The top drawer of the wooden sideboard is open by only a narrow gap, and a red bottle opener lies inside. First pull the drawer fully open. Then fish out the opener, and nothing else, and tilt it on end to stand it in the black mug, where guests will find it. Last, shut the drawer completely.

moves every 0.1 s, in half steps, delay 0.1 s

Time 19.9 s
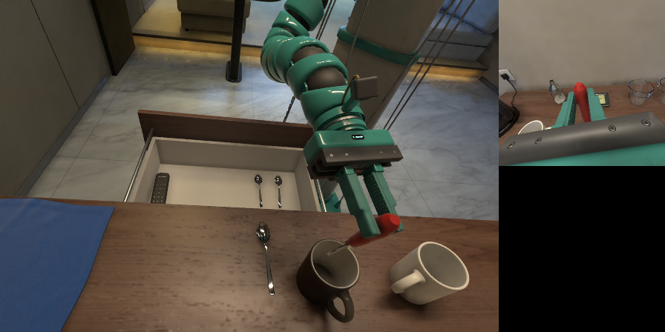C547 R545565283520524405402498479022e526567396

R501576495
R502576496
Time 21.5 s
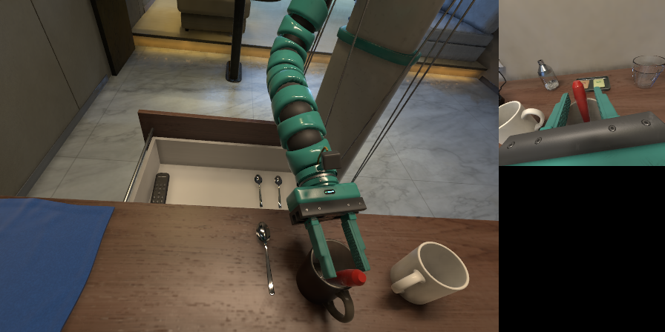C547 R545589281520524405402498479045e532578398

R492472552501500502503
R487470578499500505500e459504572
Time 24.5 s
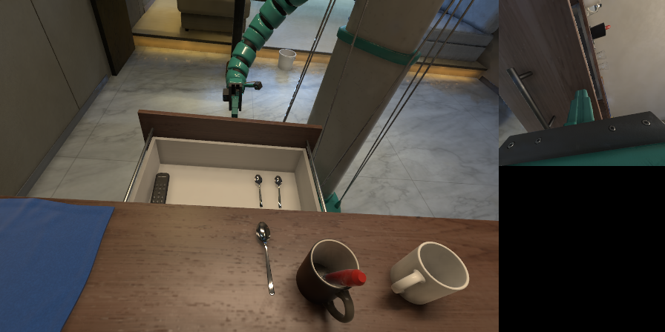C547 R502632423501514401495401486000e528583518

R495526465507498507500
R500504474
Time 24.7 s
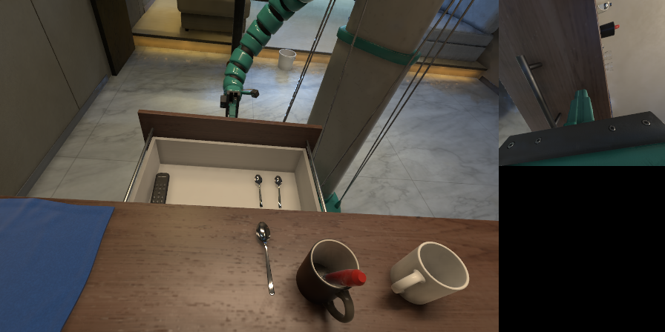C547 R501637420502516401500401484000e526587514

hold
hold
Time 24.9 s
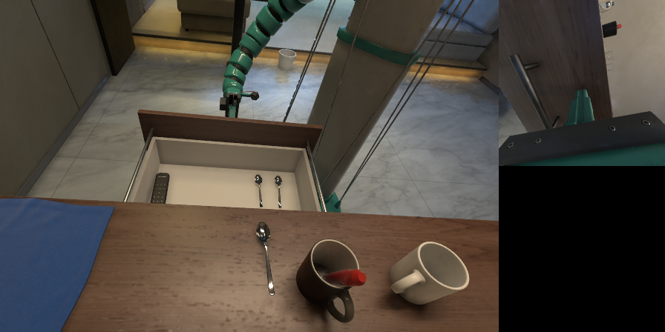C547 R501637418502517402500402483000e525588512

hold
hold
hold
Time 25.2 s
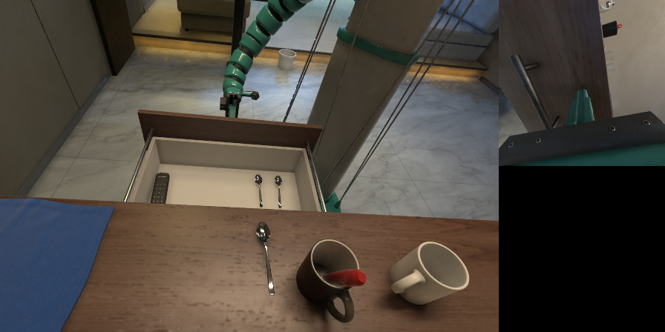C547 R501637418502518402500402482000e525587513

hold
R499502498
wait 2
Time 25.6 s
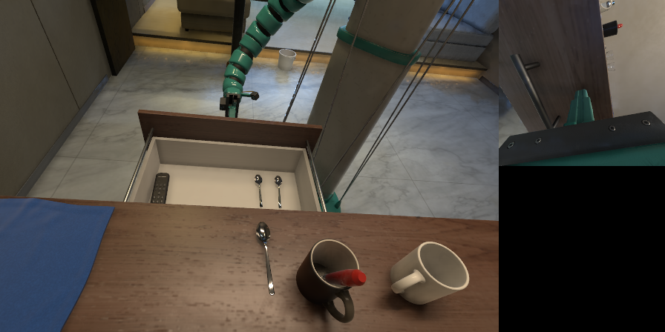C547 R501638418502518402500402482000e525587513

hold
R502500492
R501500483
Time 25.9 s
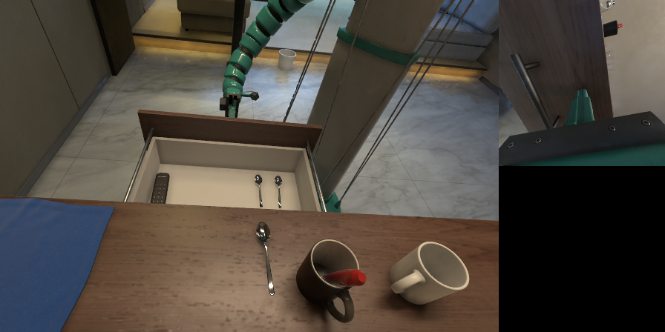C547 R501638418502518402500402482000e525588512

R501500478
R501500478
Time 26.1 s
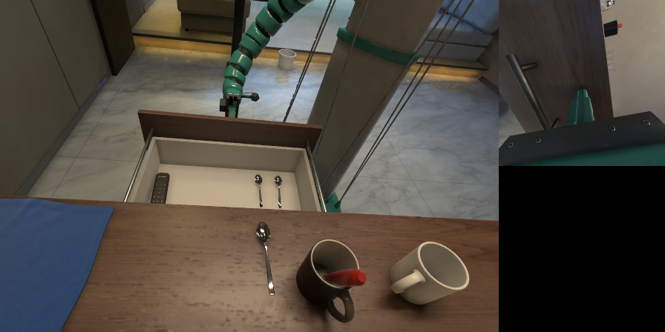C547 R501638416502518402500402482000e525588511

R502500473
R501500464
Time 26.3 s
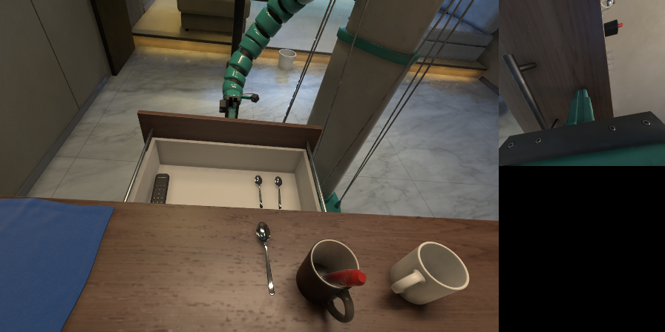C547 R501638414502518402500402482000e525589510

R502500454
R502500445
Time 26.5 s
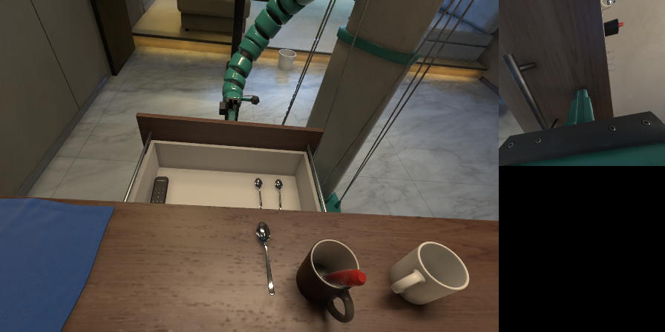C547 R501638410502518402500402482000e524589508

R503500432
R503500423
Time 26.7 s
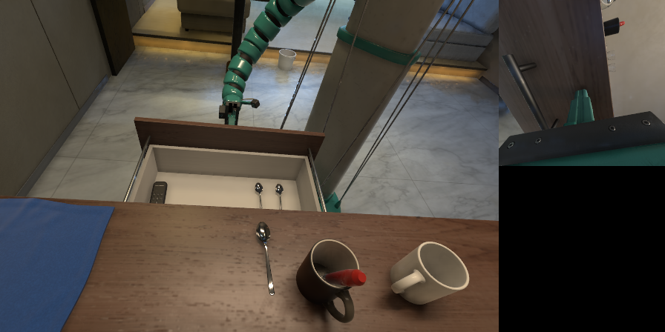C547 R501638404502518402500402482000e523591505

R502498412
R502498403
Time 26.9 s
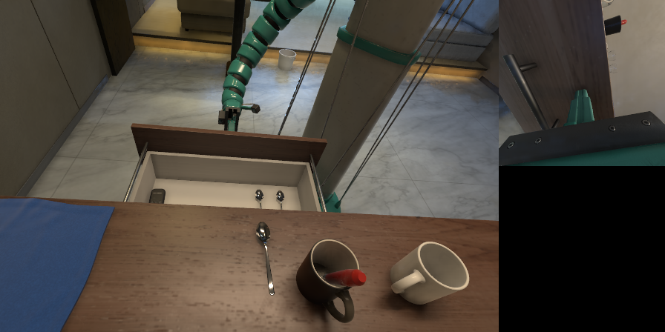C547 R501638396502518402500402482000e522593500

R502498400
R503498402
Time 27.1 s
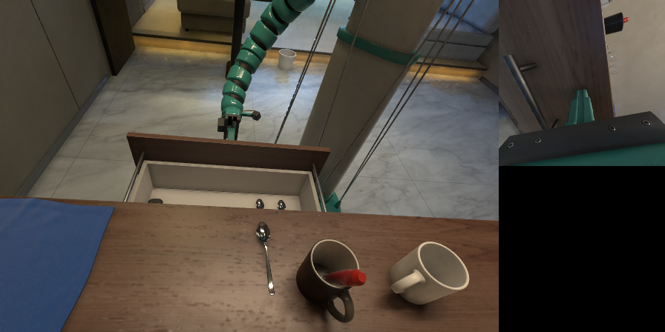C547 R502638386502518402500402482000e521595492

R502498400
R503498402
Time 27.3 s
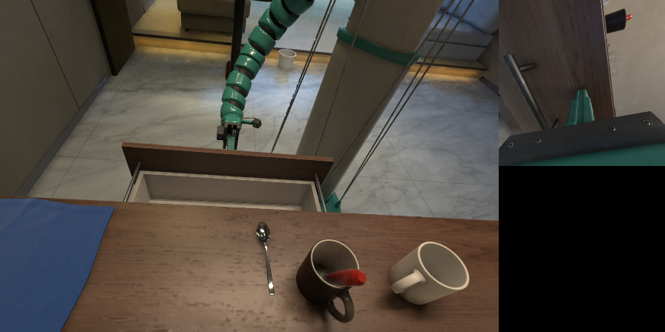C547 R502638375502518402500402482000e519597484

R503498402
R502500403
